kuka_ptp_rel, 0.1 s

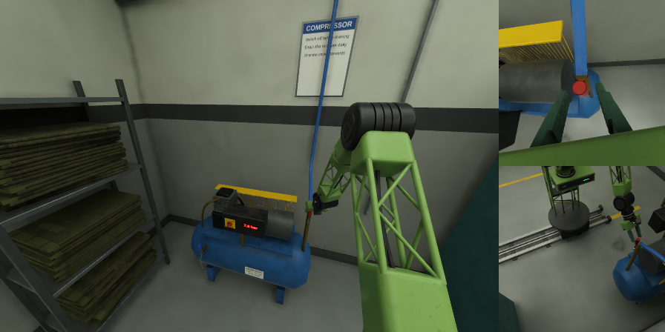R joints -6 39 113 158 13 16, 936 105 857, 62 14 -77, 22 -97 0, 46. Torso joints 544. Base. Camera 29 222 1502, 88 27 -38, 29 -96 0

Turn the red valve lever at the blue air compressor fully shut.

PTP_REL {A1 -0.02, A2 0.39, A3 -0.37, A4 0.04, A5 -0.02, A6 0.00}
GRIP(11.6)
